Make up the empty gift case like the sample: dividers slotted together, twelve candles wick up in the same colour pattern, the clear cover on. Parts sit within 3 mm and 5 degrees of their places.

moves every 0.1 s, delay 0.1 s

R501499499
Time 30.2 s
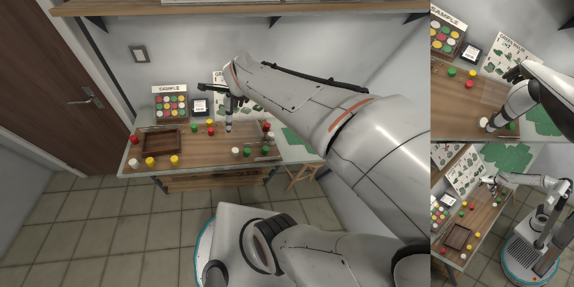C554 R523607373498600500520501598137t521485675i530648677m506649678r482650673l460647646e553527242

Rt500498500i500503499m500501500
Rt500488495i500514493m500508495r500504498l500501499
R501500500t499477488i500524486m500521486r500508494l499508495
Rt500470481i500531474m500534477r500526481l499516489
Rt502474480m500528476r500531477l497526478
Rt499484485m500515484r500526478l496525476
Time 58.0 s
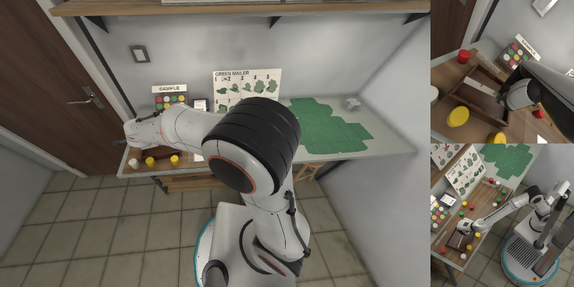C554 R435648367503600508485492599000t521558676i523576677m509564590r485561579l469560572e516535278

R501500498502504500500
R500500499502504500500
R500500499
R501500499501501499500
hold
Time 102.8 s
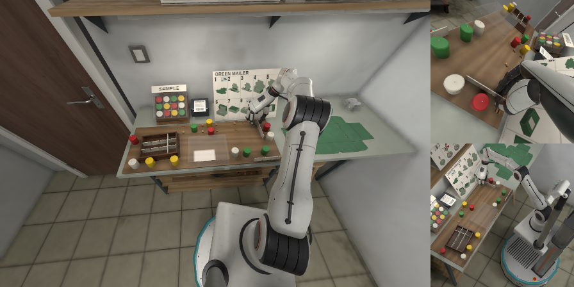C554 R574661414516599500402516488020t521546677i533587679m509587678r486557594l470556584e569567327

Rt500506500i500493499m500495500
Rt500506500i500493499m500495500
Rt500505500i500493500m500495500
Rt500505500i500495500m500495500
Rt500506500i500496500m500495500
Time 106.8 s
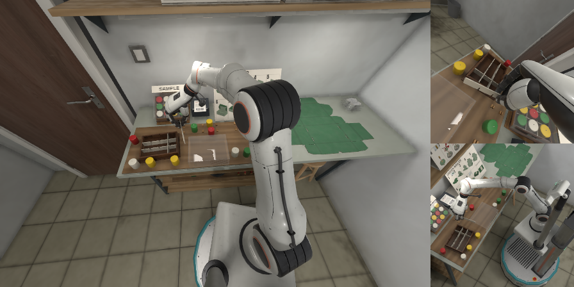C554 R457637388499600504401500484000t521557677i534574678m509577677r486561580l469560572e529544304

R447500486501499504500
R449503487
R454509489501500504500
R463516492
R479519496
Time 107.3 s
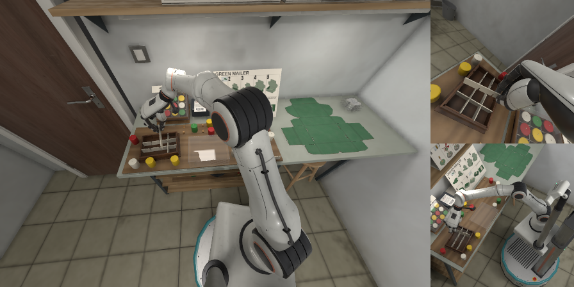C554 R430640382495600505402496483000t521557677i534574678m509577677r486561580l469560572e519548305

R492518498501500502500
R501511499
R502505500
hold
hold
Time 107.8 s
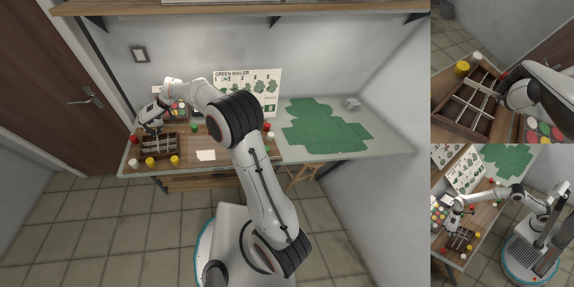C554 R425646381493600505402494483000t521557677i534574678m509577677r486561580l469560572e515551306

hold
hold
hold
R502498499t503513496
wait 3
R502499499499501501500
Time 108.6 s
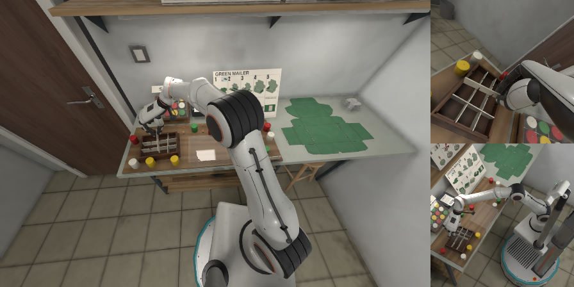C554 R426646381493600505402494483000t521557677i534574678m509577677r486561580l469560572e516551306

R503499499499503501500
R503499500498503501500
R502499499498503501500
R503500500498503501500
R503499500499503501500
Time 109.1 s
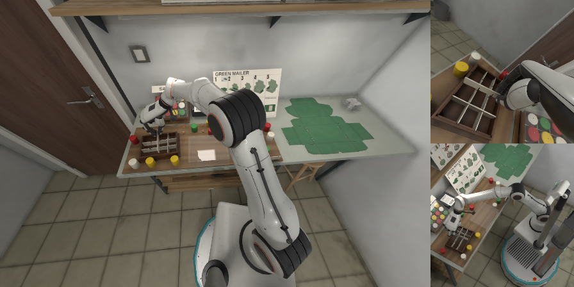C554 R427647381492600503401492488000t521557677i534574678m509577677r486561580l469560572e516550306

R502499499499502501500
hold
hold
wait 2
R500500499
R499502499
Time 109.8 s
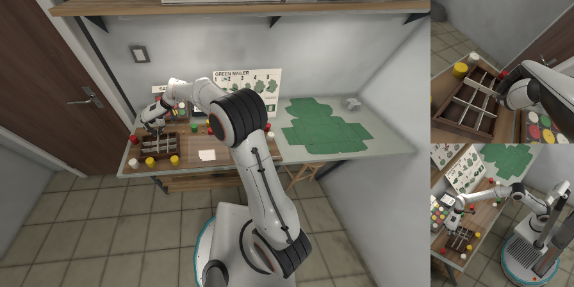C554 R427647381491600502401491491000t521557677i534574678m509577677r486561580l469560572e517550306

R499502499
R499502499501501501500
R500501499
R500502499500500500500
R500502500
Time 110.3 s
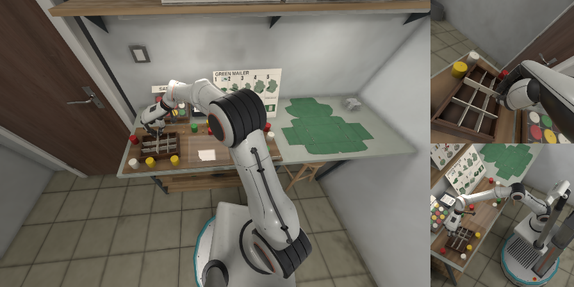C554 R426648381490599502401490492000t521557677i534574678m509577677r486561580l469560572e517550306

R501503499
R502501497
R502500496
R501501498498500500500
R501504499496500499500
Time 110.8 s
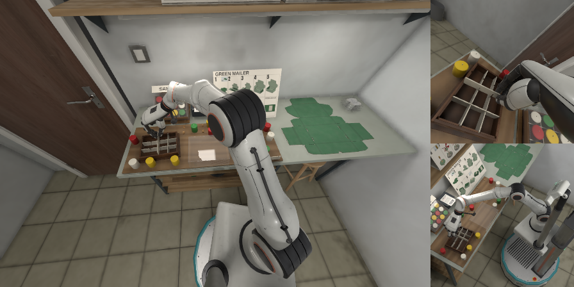C554 R426650381490599502401490491000t521557677i534574678m509577677r486561580l469560572e516551307

R501507501496500499500
R500506500496500500500
R501505500496500500500
R501504500
R501503499499500500500
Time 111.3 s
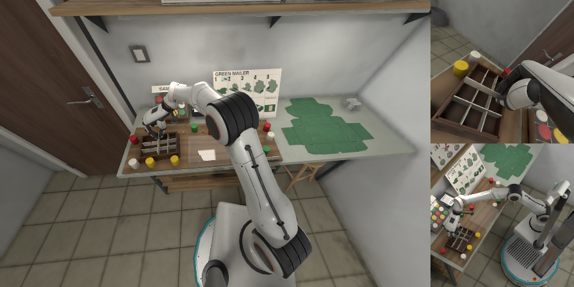C554 R427653381491599494401491492000t521557677i534574678m509577678r486561580l469560572e515555310

R501500499
hold
R501499499500500500500
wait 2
R500505499
R500510499
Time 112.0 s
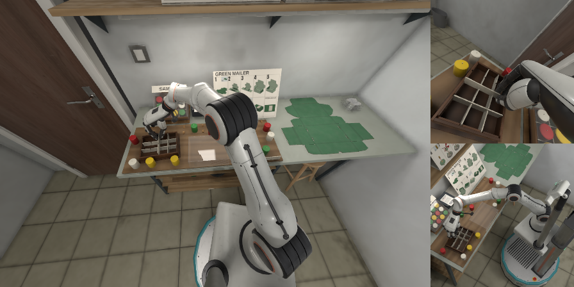C554 R426654382491599493401491492000t521557677i534574678m509577678r486561580l469560572e515556311

R501511499
R501508499500500500500
R501504499
hold
hold
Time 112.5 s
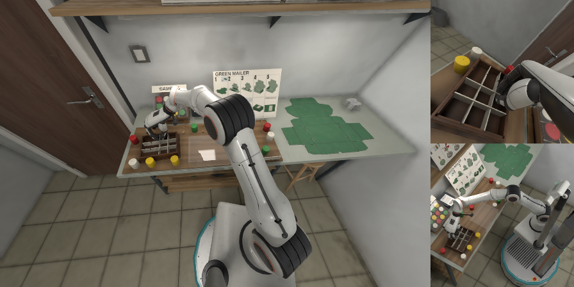C554 R426659382492599493401491492000t522557677i534574678m509577677r486561580l469560572e514558313

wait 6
Rt501510497i499494498m500496499
Rt500503499i500498499m500499499
Rt500499500i500501500m500501500
Rt500499500i500501500
Rt500498500i499502500m500502500
Rt500498500i500503500m500503500
Rt500496500i500504500m500504500
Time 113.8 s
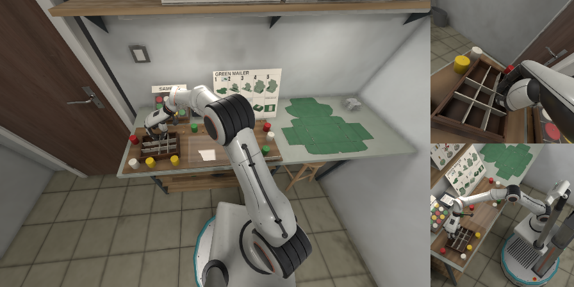C554 R426659382492599493401491492001t521555677i534576678m509578678r486561580l469560572e514558313

Rt500497500m500504500
Rm500504500
hold
R500499499i500501500
Rm499501501
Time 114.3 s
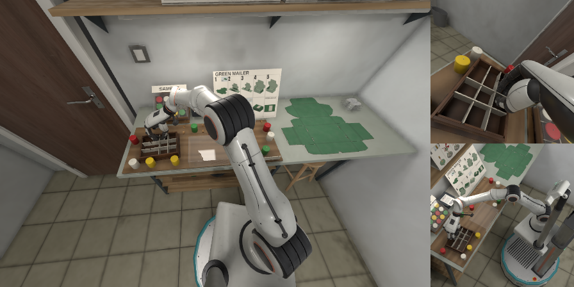C554 R426659382492599493401491492009t521551677i534580678m509583677r486561580l469560572e514558313

hold
Rm499500501
hold
Ri500499500m500499500
hold
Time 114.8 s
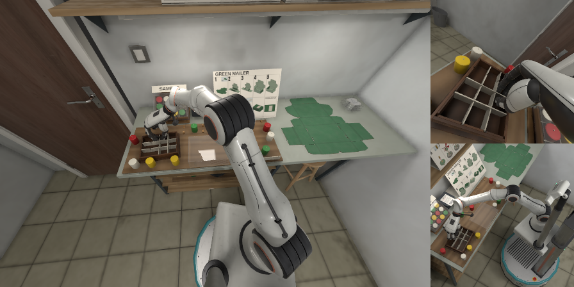C554 R426659382492599493401491492009t521551677i534580678m508583678r486561580l469560572e514558313

hold
hold
R501488499
R502477499i500501500m500499499
R507465498500502500500
R515462497500504499500t500498500i500505500m500502500r500499502l500499502
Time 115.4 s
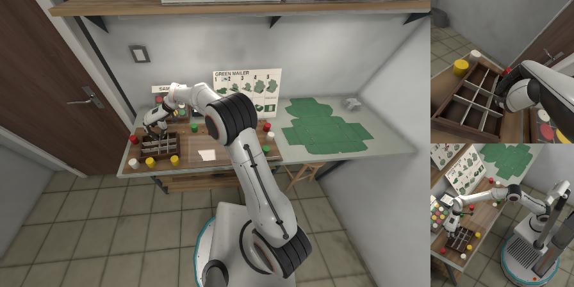C554 R427653381491599493401491492009t521551677i534580678m508582677r486561580l469560572e515556311

R529467493500508499500t500494500i500507500m501506501r500500505l501496504
R542478490500512499500t500495500m501505501r500499506l500498506
R550489489500514499500r500495507l502496506
R552495489500514499500r500496506l501499508
R553500488499514498500r500498506
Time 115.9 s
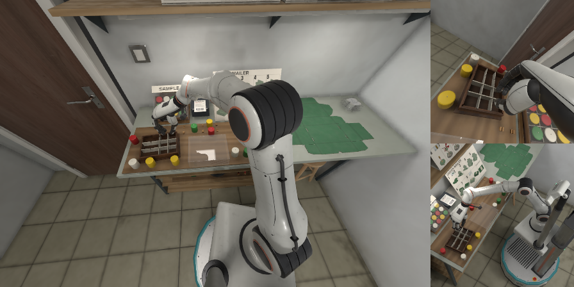C554 R446641378491599496401491512020t521546677i534587678m509587678r486558587l470555579e526541298

R552500488499514498500r500501505
R552500487500514498500r500500503
R553499487500514498500r500500502
R553499488500514497500
R553500490499514497500
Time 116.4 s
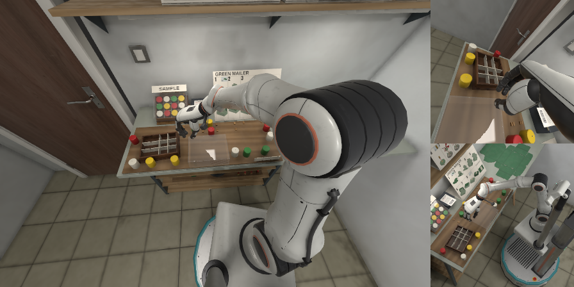C554 R474640371491600498408492539020t521546677i534587678m509587678r486557593l470555584e540530281

R552500491499513498500
R553500491499513498500
R553499490499514497500
R554499490499515497500
R553500490500514497500
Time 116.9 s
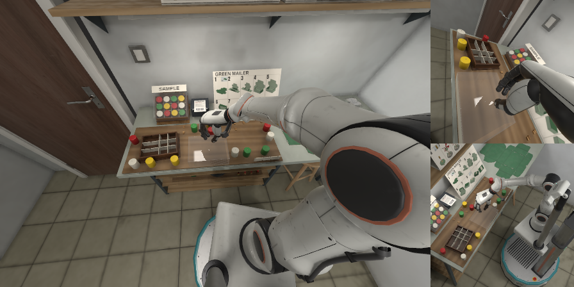C554 R502640366492600499421494562020t521546677i534587678m509587678r486557594l470555584e547527264

R553500490499514497500
R554500490499514497500
R554500491499514497500
R553500490499514497500
R551499490498514497500
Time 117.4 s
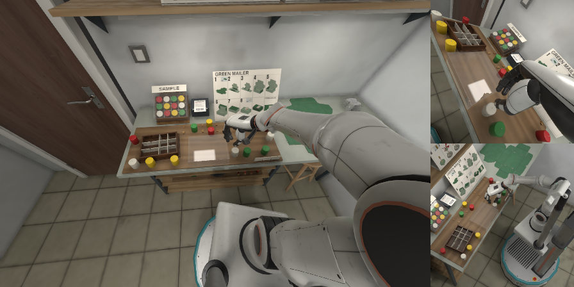C554 R531640361494600501441496581020t521546677i534587678m509587678r486557594l470555584e548526249

R550500491498514498500
R551500492499514498500
R552501492498514497500
R553500491498514497500
R554500491498515497500
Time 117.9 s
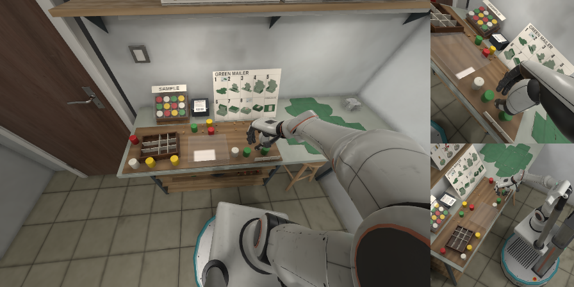C554 R558640355495600500465498594020t521546677i534587678m509587678r486557594l470555584e544527243

R554501490498514498500
R552504491499514498500
R547509491499513497500
R534515493498509497500
R520518497498505498500
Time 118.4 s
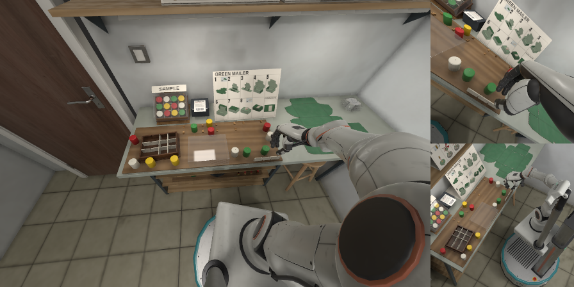C554 R584643350497600500489499599020t521546677i534587678m509587678r486557594l470555584e542527246

R509514499
R504507500
hold
R500500500
hold
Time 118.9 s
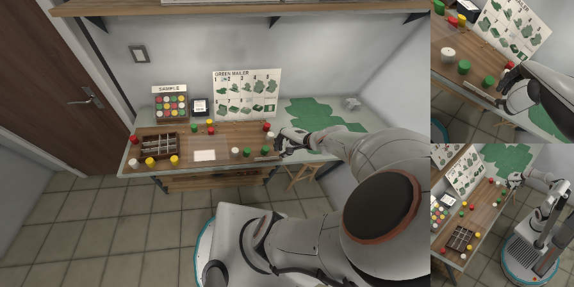C554 R588648349498600499492501600020t521546677i534587678m509587678r486557594l470555584e545526250

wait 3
R500500500
hold
R500500500
R500500500
hold
hold
R499509499501501500500
R498518499
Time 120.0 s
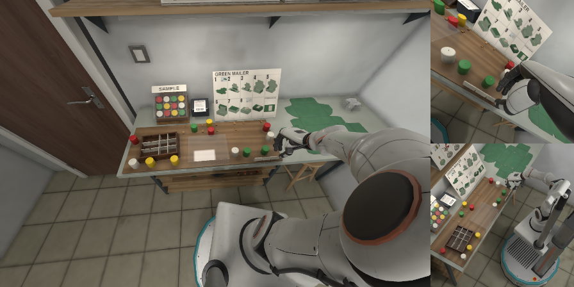C554 R587648350498600499492501600020t521546677i534587678m509587678r486557594l470555584e545526250

R498523499
R500521500
R500518500
R500513499
R500506499
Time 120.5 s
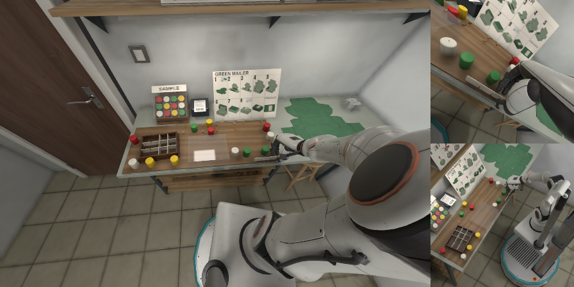C554 R587659350498600499493501600020t521546677i534587678m509587678r486557594l470555584e550526257

hold
hold
Rt500504500i500497500m500497500
Rt500506500i500495500m500495500
Ri500495500m500495500
Rt500505500i500495500m500494500
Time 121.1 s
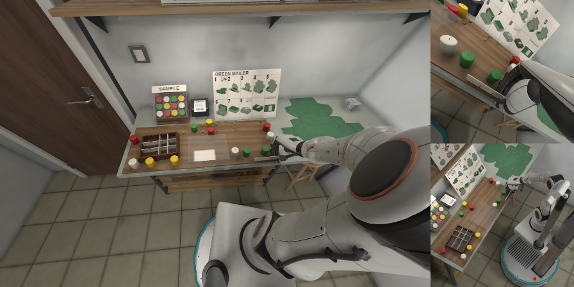C554 R587660349498600500493500600015t521549677i534584678m509585678r486557594l470555584e550526258

Rt500505500i500495500m500494500
Rt500505500i500494500m500494500
Rt500505500i500494500m500494500
Rt500501499i500499499m500499499
Rt500506497i499498498m499498498r500500499l500500499
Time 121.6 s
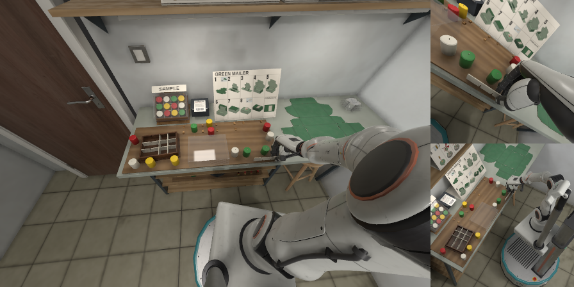C554 R587660349498600500493500600000t521555677i534577679m509577679r486557594l470555584e550526258

Rt501511496i499497498m499496497r500500496l501500496
Rt501513496i499495498m499495497l501501496
Rt501511497r500500496l501501496
Rm500495498r500500496l501501496
Rr500500496
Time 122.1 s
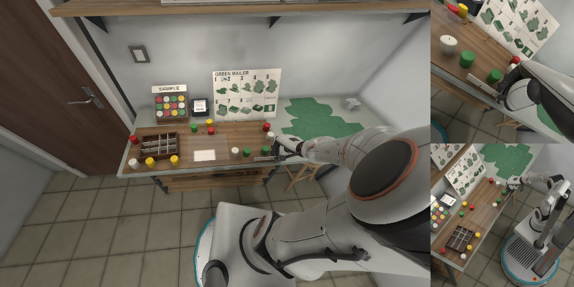C554 R587660349498600500493500600000t521557676i534577678m509576677r486557590l470556580e550526258

Rr500501496l500501497
R500498500r500501496l500501497
R500488500
R500476500m499494497r499501496l500501497
R496463500500499500500
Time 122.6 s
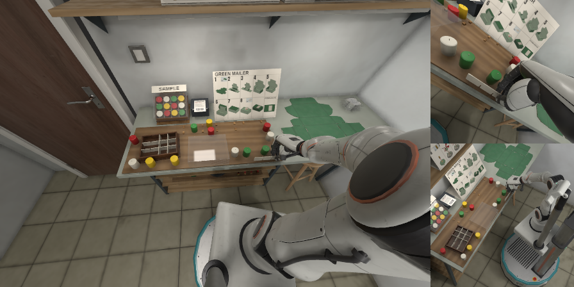C554 R587659349498600500493500600000t521557676i534577678m509577678r486558583l470558575e549526256

R489456501500497500500
R476458504500493500500r500502498l500501499
R463467507499490500500
R453482507499487500500
R447493507500485500500r499502499
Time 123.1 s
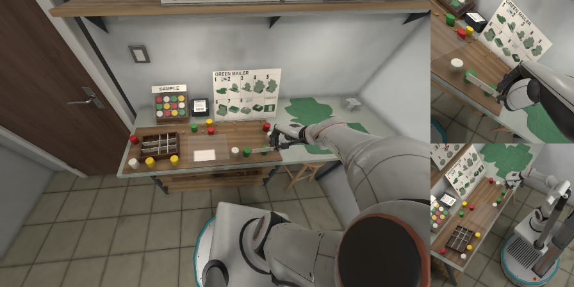C554 R577638351499600500484500599000t521557676i534577678m508576678r486560580l469559573e540528242

R444500508501485501500
R443501508501485501500
R444501508501484501500
R443500508502484502500
R444500509502485502500
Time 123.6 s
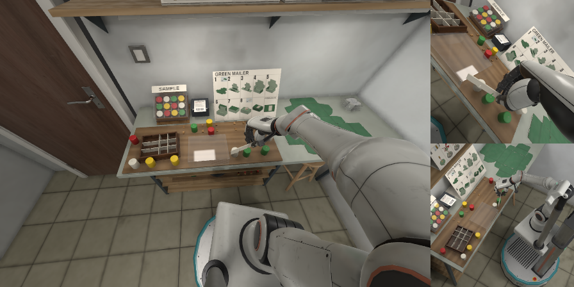C554 R548637356502600500457500590000t521557676i534577678m508576678r485561579l469559572e544528238

R444501509501485502500
R444501508501485502500
R444499508502485502500
R443498508502484502500
R445498508501485502500
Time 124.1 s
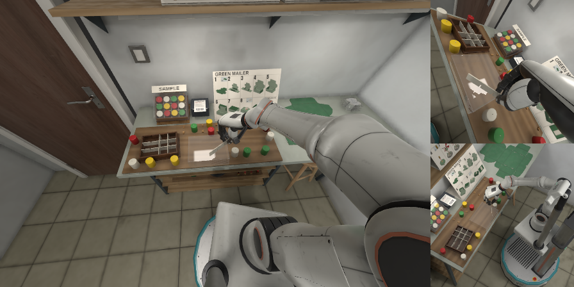C554 R518637361502600502434499575000t521557676i534577678m508576678r485561579l469559572e549526247

R445499509501485503500
R446499509501485503500
R447500508502484502500
R446500507502484502500
R445499507501485503500
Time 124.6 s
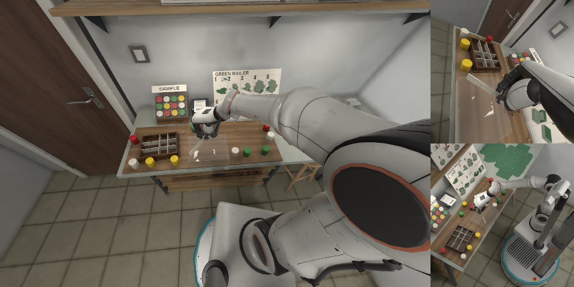C554 R490637366501600504415499553000t521557676i534577678m508576678r485561579l469559572e546526263

R446499508501485503500
R447499507501485503500
R446499507502485502500
R445499508502485502500
R445500509501485503500
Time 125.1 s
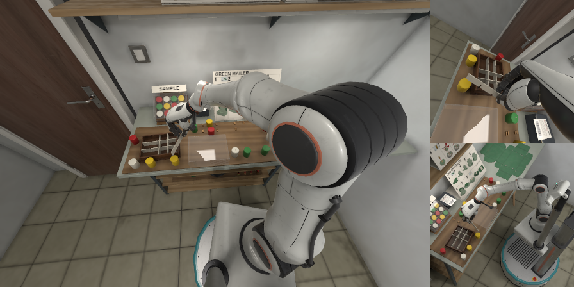C554 R460637371499600505404497527000t521557676i534577678m508576678r485561579l469559572e536531280

R446500509501485503500
R446499508501485503500
R445499507501485503500
R447502507501486503500
R452510507501487502500
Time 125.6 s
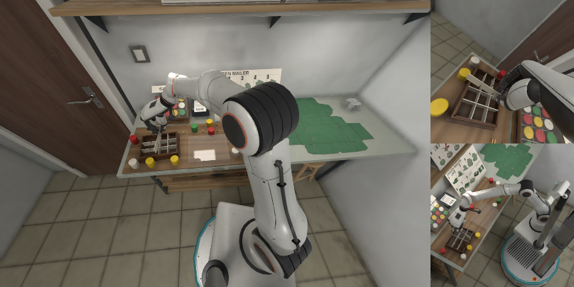C554 R431637376496600505400496500000t521557676i534577678m508576678r485561579l469559572e521541296

R460518507501489502500
R476521504501493502500
R491518501
R499510500i498494498m500495498
R500505500
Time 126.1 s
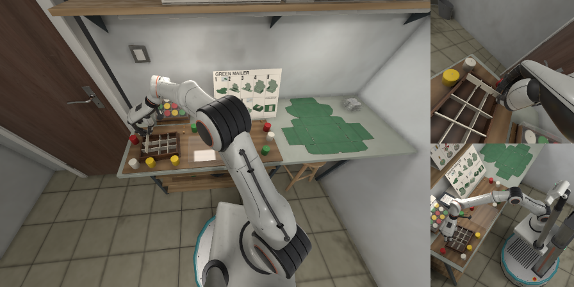C554 R414645379494600505402495483000t521557676i534577678m508576678r485561579l469559572e510555307

R500501500
R501500499500500501500
hold
hold
hold
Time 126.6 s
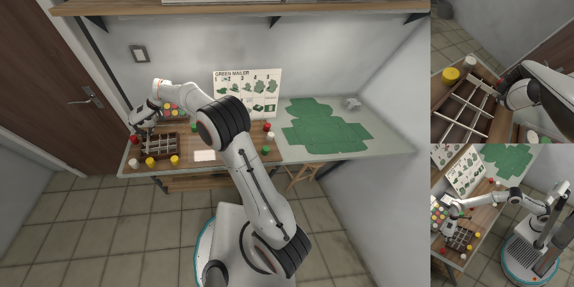C554 R414647380493600505402494483000t521557676i533577678m509576678r485561579l469559572e510555307

hold
hold
hold
R501498498
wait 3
R502499498500499501500
R503499498
R504499498499498502500
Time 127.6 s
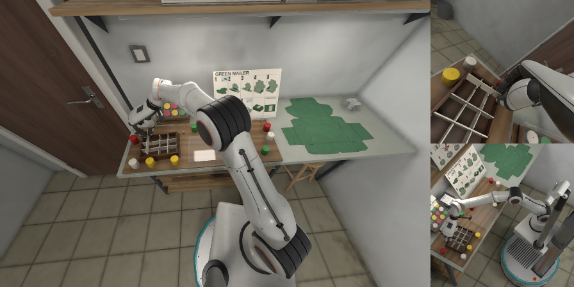C554 R414647379492600505402493483000t521557676i533577678m509576678r485561579l469559572e510555307

R503499498
R503500498499499501500
hold
hold
hold
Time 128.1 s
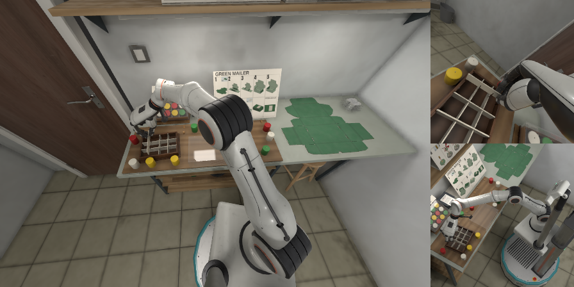C554 R415647379490599504402491481000t521557676i533577678m509576678r485561579l469559572e511555308

hold
R501501499501500500500
R501503499
R500504499
R500504499
R501503499
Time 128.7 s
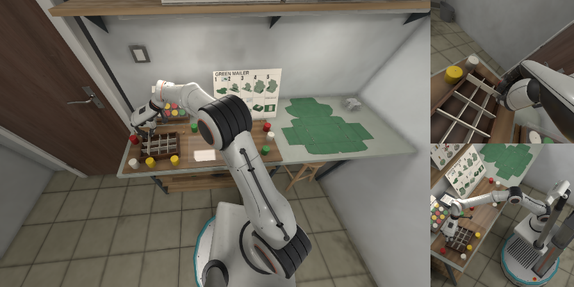C554 R415649379490599505402491481000t521557676i533577678m509576678r485561579l469559572e511555308

R501502499
R501501497
R501500496
R501501498499500500500
R501504500496500500500
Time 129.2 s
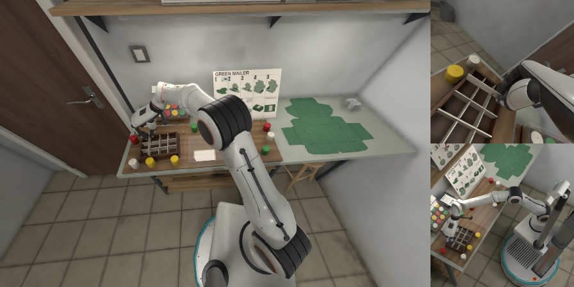C554 R415650378490599505402491481000t521557676i533577678m509576678r485561579l469559572e511555308

R501506501495500499500
R501506501496500499500
R501505500497500500500
R501505500497500500500
hold
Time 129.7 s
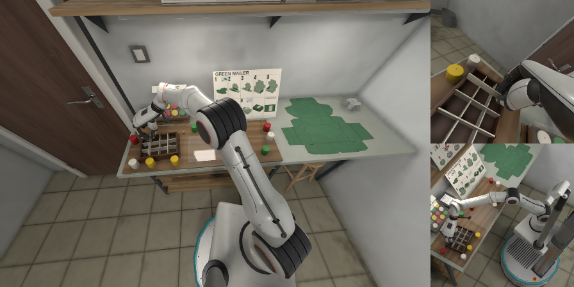C554 R415653379491600497402490482000t521557676i533577678m509576678r485561579l469559572e509559311

hold
R501499499
hold
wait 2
R500505498
R500510498
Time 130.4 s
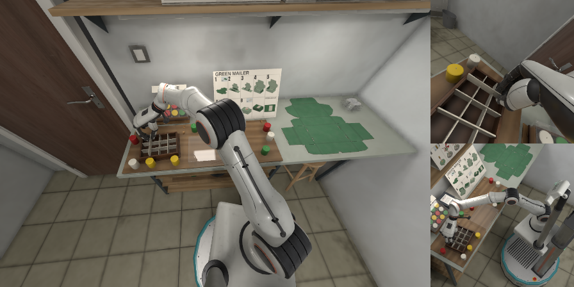C554 R415654379491600496402490482000t521557676i533577678m509576678r485561579l469559572e509561312

R500512498
R500508498
R500505498
hold
hold
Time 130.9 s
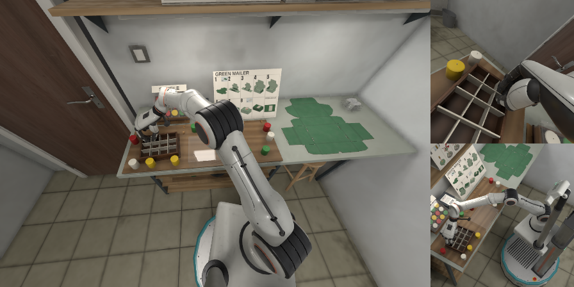C554 R415659379491600496402490482000t521557676i533576678m509576678r485561579l469559572e508562313

Rt500505498i500498499m500497498
Rt500499500i500499500m500499500
Ri500501500m500501500
Rt500499500i500502500m500502500
Rt500499500i500503500m500503500
Rt500498500i500504500m500503500
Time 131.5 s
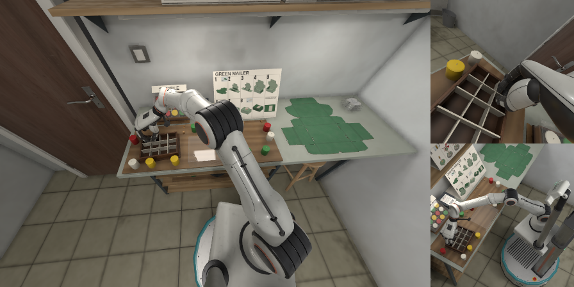C554 R415659379491600496402490482001t521555677i533577677m509577678r485561579l469559572e508562313

hold
Ri500504501
Ri501504501
Ri501504501
hold
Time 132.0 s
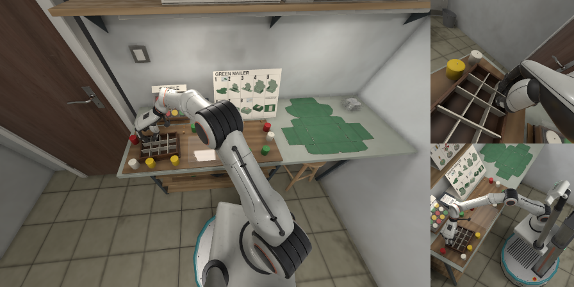C554 R415659379491600496402490482006t521553676i532580677m509580678r485561579l469559572e508562313

hold
R501487499
R501476499
R501470499
R501476499t500499500i500498500m500501500r500498503l501498503
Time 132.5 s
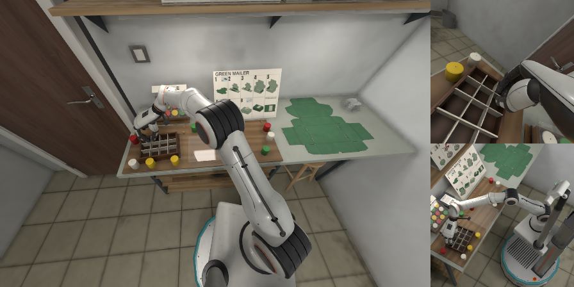C554 R415655379491599496402490482007t521553676i533582678m509580678r485561579l469559572e509561312

R500486499r500499505l501497504
Rr500497510l501497508
Rl500499505
Rt501499500r500500505l501499503
Ri500501500r500499502l501500502
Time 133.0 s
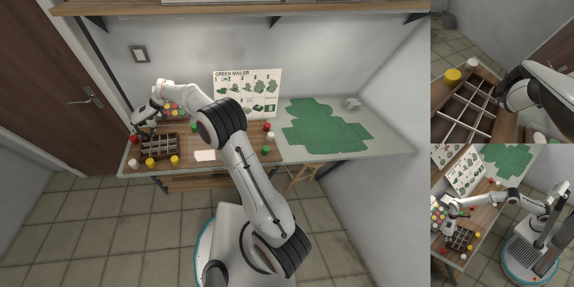C554 R415648379491600496402491482007t521552676i533581678m509581678r486558588l469556580e509559311

Rt500492502i500511503m499496497l501500502
Rt499473504i499533505m498483479r500499501l501500502
Rt500455503i494551502m499476452r500499502l500500503
Rt501443497i490553496m501486439r500500503
Rt501458495i491536494m502499451
